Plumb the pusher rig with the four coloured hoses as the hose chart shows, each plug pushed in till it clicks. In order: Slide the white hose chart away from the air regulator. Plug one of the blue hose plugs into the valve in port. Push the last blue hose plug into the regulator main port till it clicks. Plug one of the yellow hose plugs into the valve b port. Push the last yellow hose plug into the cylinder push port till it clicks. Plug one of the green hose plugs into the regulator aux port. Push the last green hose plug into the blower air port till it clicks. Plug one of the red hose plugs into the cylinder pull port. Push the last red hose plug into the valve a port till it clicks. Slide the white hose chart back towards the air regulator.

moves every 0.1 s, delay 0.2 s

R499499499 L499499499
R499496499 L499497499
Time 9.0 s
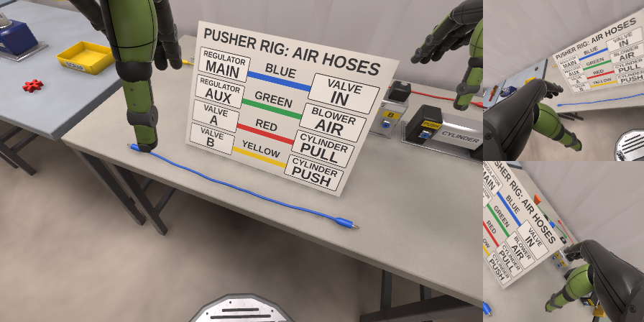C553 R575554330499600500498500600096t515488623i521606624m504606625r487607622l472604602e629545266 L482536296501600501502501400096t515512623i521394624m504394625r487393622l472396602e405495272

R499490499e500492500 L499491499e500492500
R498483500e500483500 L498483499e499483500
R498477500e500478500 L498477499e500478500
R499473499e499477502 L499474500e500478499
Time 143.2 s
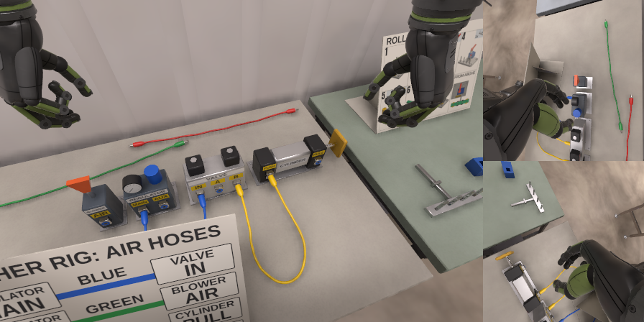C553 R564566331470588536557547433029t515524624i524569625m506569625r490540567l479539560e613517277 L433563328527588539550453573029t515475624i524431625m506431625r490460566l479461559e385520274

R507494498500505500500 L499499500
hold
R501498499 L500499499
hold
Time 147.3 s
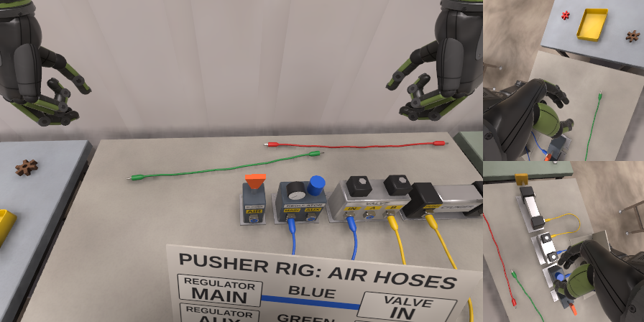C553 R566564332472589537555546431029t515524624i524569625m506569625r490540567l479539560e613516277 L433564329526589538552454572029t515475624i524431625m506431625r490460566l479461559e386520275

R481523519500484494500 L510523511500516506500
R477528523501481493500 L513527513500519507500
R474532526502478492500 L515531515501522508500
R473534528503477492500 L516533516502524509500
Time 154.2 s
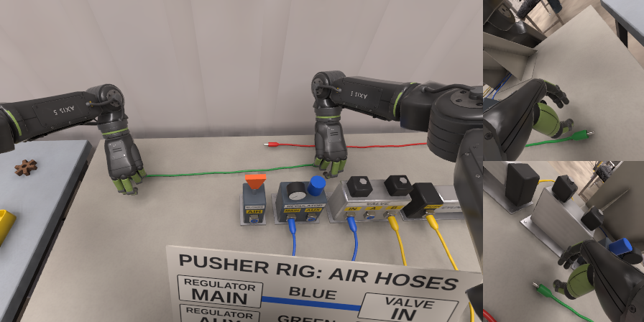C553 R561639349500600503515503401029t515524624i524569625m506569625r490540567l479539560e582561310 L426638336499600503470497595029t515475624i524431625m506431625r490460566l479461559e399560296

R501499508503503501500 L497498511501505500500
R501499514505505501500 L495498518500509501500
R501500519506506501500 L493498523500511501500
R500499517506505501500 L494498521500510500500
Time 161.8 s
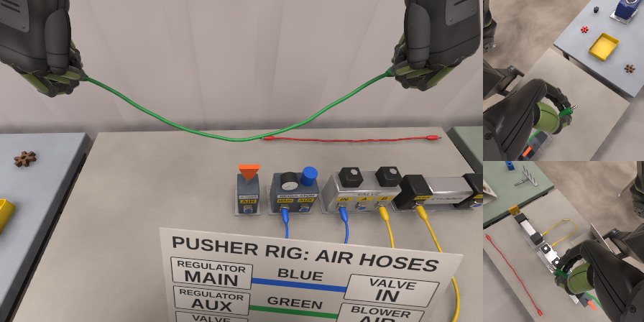C553 R562551331506585552541545421009t515534624i524558625m506558625r490543556l478542551e602502276 L438551328492585552537454581010t515466624i524441625m506441625r490458556l478458551e400502273

B481489501
hold
hold
hold
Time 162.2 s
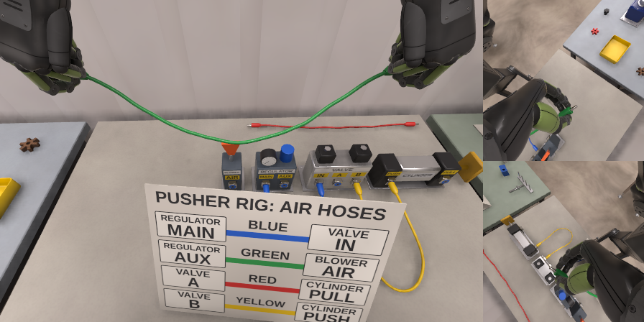C552 R560550334506585552540546421009t515534624i524558625m506558625r490543556l478542551e598503283 L436550331491584553538454580010t515466624i524441625m506441625r490458556l478458551e398503279

hold
hold
hold
hold
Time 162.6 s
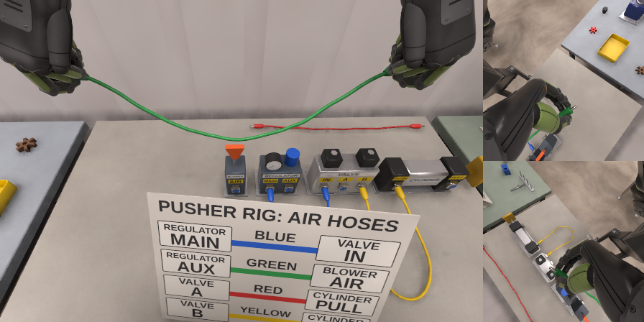C553 R561551332506585552541545421009t515534624i524558625m506558625r489543556l478542551e601502278 L437551329492585552537454581010t515466624i524441625m506441625r490458556l478458551e400503274

hold
hold
hold
hold
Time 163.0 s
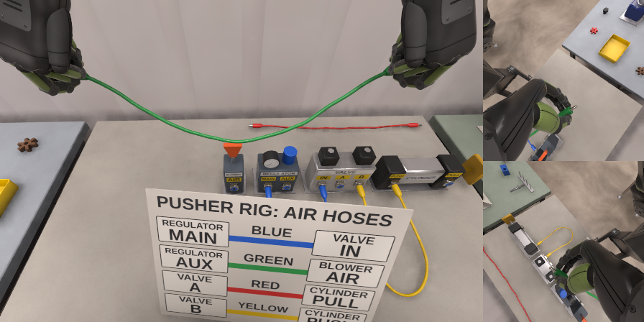C553 R561551333506585552541545421009t515534624i524558625m506558625r490543556l478542551e600503279 L437551330492585552537454581010t515466624i524441625m506441625r490458556l478458551e400503276

hold
R498501498500499500500t502525490i498489496m500489495 L499499498t503477491i498512495m499511494r499499499
R495505501500497501500t502527488i498488495m499487494 L496502501t503475490i498514495m499512494
R490511503499494502500t502528488i498487495m499486494 L491507503500501500500t503474490m499513494
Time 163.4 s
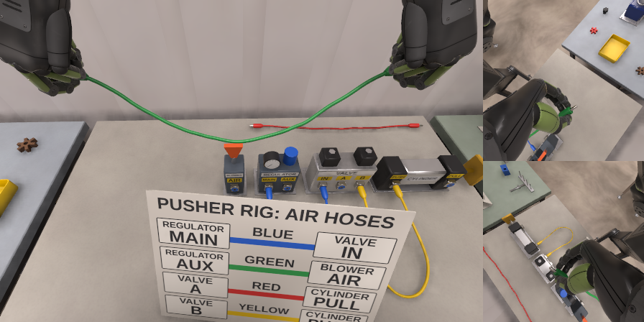C553 R561551333506585552541545421009t515534624i524558625m506558625r490543556l478542551e600503279 L437551330492585552537454581010t515466624i524441625m506441625r490458556l478458551e400503276

R485518503499492502500 L487511503499502500500t503474489
R481525502499488502500 L484514503
R477530502499485503500 L482517502500502500500
R475535502498483504500 L480519501500503500500
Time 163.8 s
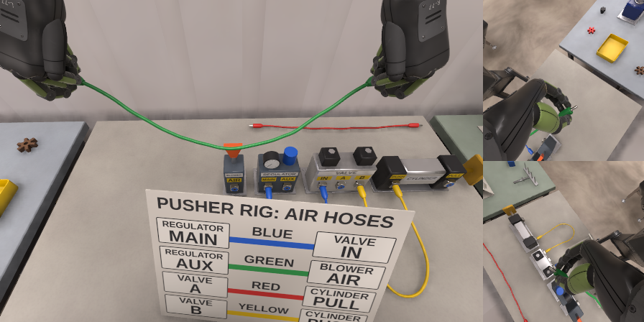C553 R553561334495586550552545427009t515534624i524558625m506558626r489543556l478542551e599505283 L431556332493585552539455580010t515466624i524442625m506441625r490457556l478458551e396506275

R474539501497482504500e492513518 L479521501500503500500
R474540501497482504500e490513518 L479521501500503500500
R474540501497482504500 L481521501500504500500
R477540498496482503500 L485520500500504500500
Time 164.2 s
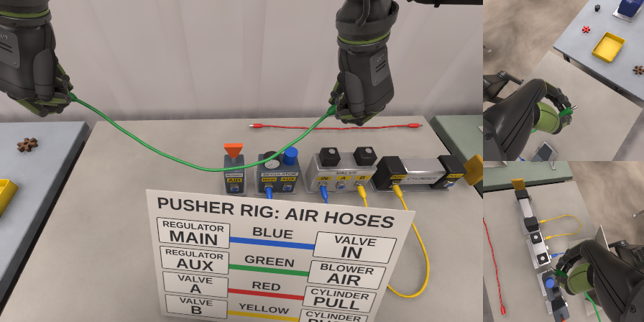C553 R542576335480587544565546440009t515534624i524558625m506558626r489543556l478542551e596511291 L423565333495585552542455579010t515466624i524442625m506441625r490457556l478458551e390512273

R482538496495482502500 L491519499501504500500
R488538492495482501500 L499518498501504500500
R492539489494482500500 L507517496500504500500
R496539486494483499500e494517511 L514516494500504500500e503500506
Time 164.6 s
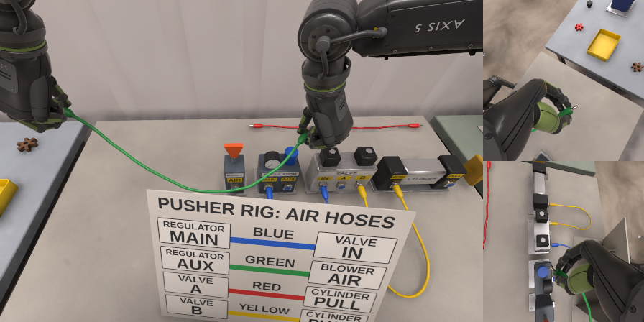C553 R532597333466590528580543459009t515534624i524558625m506558626r489543556l478542551e592519298 L419575333499585552548454575010t515466624i524442625m506441625r490457556l478458551e386518272

R500539484494483498500e494516510 L519516494500504500500
R501540482495483497500 L522516494500505500500
R501542483496483497500 L523516493500506500500
R501543484497484496500t503528488m499485492 L523516493500506500500
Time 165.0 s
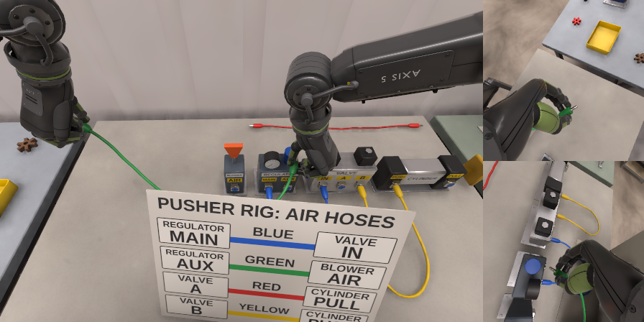C553 R531613326464592513589538475009t515534624i524558625m506558626r490543556l478542551e589527303 L426582331502585552552455572010t514466624i524442625m506441625r490457556l478458551e387518275

R501541485498486496500 L522516493500505499500
R500536487499488497500 L519514494500504499500
R500528490500490498500e487514508 L515510495500504500500
R501519493500493498500 L511507496
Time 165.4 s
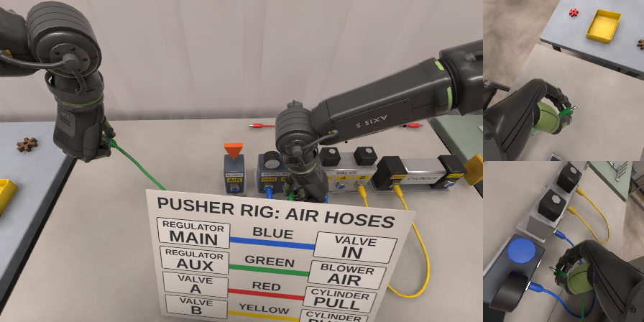C553 R532631320467595501594533494009t515534624i524558625m506558625r489543556l478542551e585537308 L435589329506585552558454568010t515466624i524442625m506441625r490457556l478458551e391519280

R501512495500496499500 L507504497500501500500
hold
L502499498500501499500t504474489i497514494
hold
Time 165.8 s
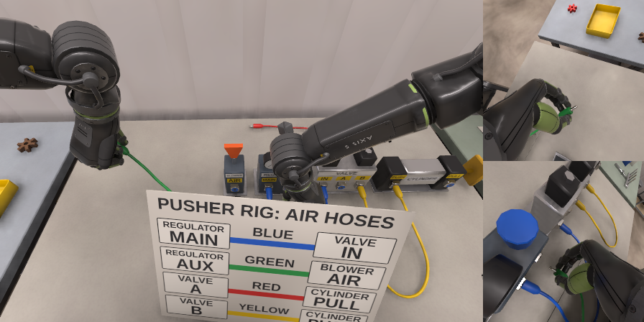C553 R532638317469595499595531501009t515534624i524558625m506558625r489543556l478542551e582540310 L438592328507585552559455567010t515466624i524442625m506441625r490457556l478458551e393519282

R500499499 L500499499500500500500
hold
R501499503
R502499506499499500500
R503499509498498500500
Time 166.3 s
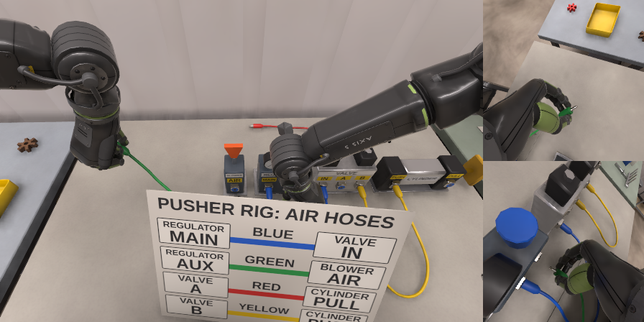C553 R532638318469595499595531501009t515534624i524558625m506558625r489543556l478542551e582540310 L439592328508585552559454566009t515466624i524442625m506441625r490457556l478458551e393519282

R503499511
R502499510499499500500
R502499507499499500500
R501499503t504528488
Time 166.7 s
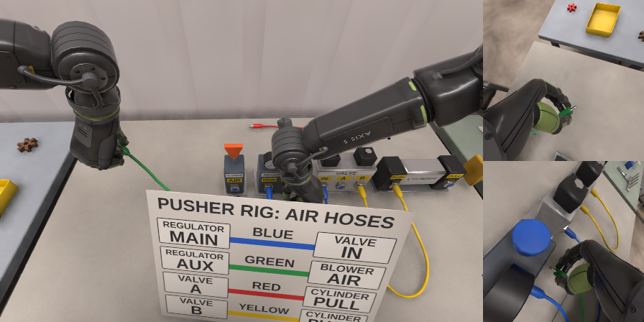C553 R532638322469595497595531502009t515534624i524558625m506558625r489543556l478542551e582540310 L439592328508585552559454566009t515466624i524442625m506441625r490457556l478458551e393519282

hold
hold
hold
hold
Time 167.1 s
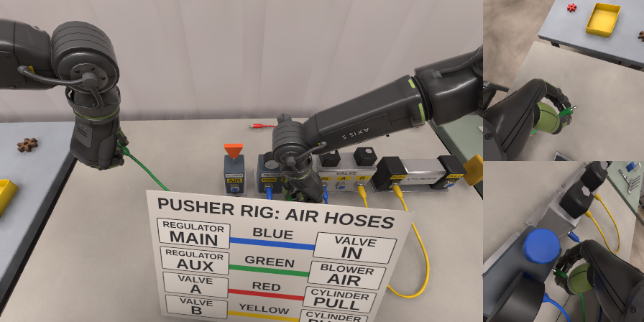C553 R533638324469595496595531503009t516534624i524558625m506558625r489543556l478542551e582541310 L439592328508585552559454566009t515466624i524442625m506441625r490457556l478458551e393519282

R501499501
R501499502
R500499503
R500499503
R500499504500500500500
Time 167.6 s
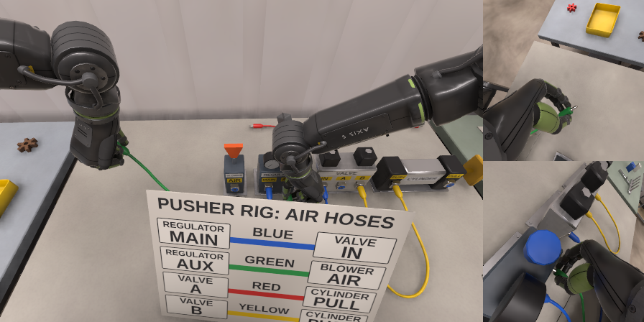C553 R533638325469595496595531503009t516534624i524558625m506558625r489543556l478542551e582541310 L439592328508585552559454566009t515466624i524442625m506441625r490457556l478458551e393519282

R500499505
R500499505
Lt505474489
hold
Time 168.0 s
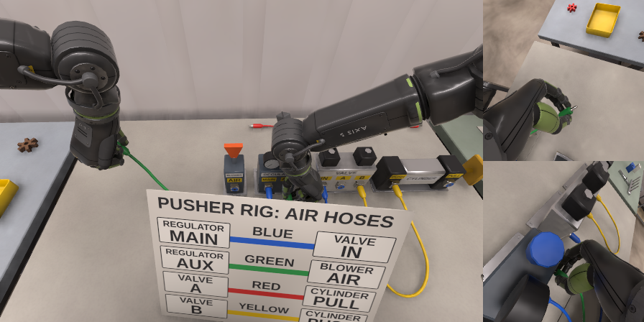C553 R533638326469595495595531503009t515534624i524558625m506558625r489543556l478542551e582541311 L439592328508585552559454566009t515466624i524442625m506441625r490457556l478458551e393519283

hold
R500498504501500500500
R500498502
R500498499
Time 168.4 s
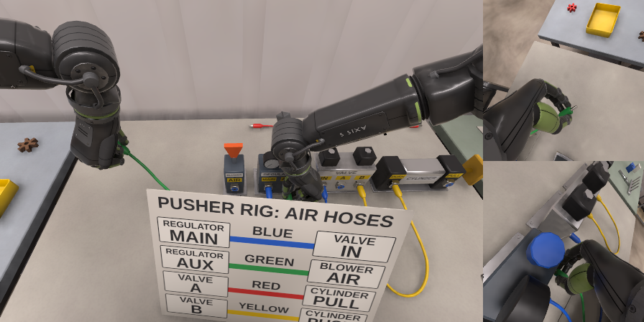C553 R533638326469595494595531503009t514534624i524557625m506558625r489543556l478542551e582541311 L439592329508585552559454566010t515466624i524442625m506441625r490457556l478458551e393520283

R500499493
R500499485502501500500
R501499480503502500500e507504498
R502498482503502500500e508508498
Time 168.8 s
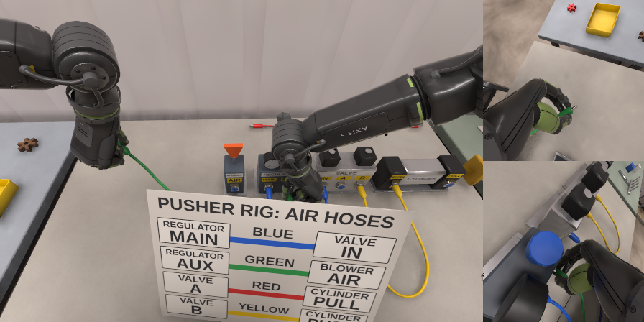C553 R533638323469595495595531503009t516534624i524558625m506557625r489543556l478542551e583541310 L439592328508585552559455566010t515466624i524442625m506441625r490457556l478458551e393519282

R501498488e505507499
hold
R501500499
hold
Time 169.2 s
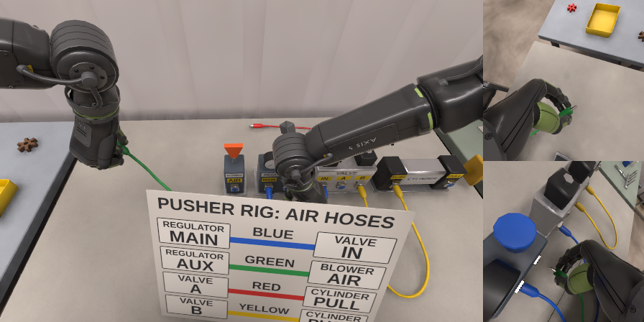C553 R533638318469595499595531501009t516534624i524558625m506557625r489543556l478542551e585543309 L439592328508585552559454566010t515466624i524442625m506441625r490457556l478458551e392519282

hold
hold
R500499502
R500499506500499500500
